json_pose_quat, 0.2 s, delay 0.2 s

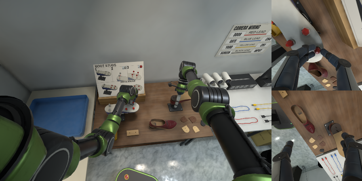R 673 -116 1089, 0 0 -100, 100 0 0, 126, tips 0 -75 146, 12 74 147, -12 74 147. L 621 198 965, -3 1 -100, 96 -29 -3, 12, tips 0 18 146, 12 -11 147, -12 -11 147. Base. Camera 108 22 1841, 58 17 -80, 28 -96 0
{"right": {"position": [0.673, -0.116, 1.089], "rotation": [0.001, -0.707, -0.707, 0.002], "gripper": 0.126, "thumb": [0.000, -0.075, 0.146], "index": [0.012, 0.074, 0.147], "middle": [-0.012, 0.074, 0.147]}, "left": {"position": [0.621, 0.198, 0.965], "rotation": [0.013, -0.804, -0.595, 0.009], "gripper": 0.012, "thumb": [0.000, 0.018, 0.146], "index": [0.012, -0.011, 0.147], "middle": [-0.012, -0.011, 0.147]}, "base": [0.000, 0.000, 0.000]}

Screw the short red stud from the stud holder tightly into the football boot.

{"left": {"position": [0.621, 0.199, 0.965], "rotation": [0.014, -0.901, -0.433, 0.006], "gripper": 0.000, "thumb": [0.000, 0.012, 0.144], "index": [0.012, -0.005, 0.146], "middle": [-0.012, -0.005, 0.145]}}
